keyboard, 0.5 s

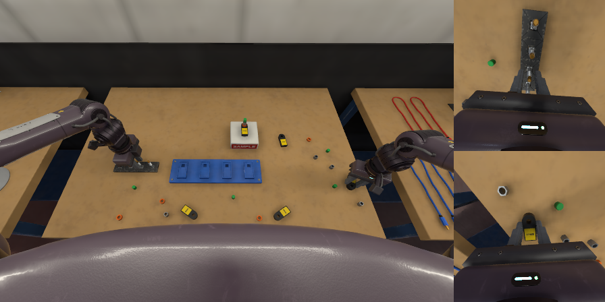R 493 684 255, 0 100 0, -92 0 40, 27. L -355 656 329, 0 100 0, 0 0 100, 23. Base. Head 0 60. Camera 702, 0 86 50, 100 0 0

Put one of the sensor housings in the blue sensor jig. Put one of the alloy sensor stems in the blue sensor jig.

R> x27 L> d1 r3 x23
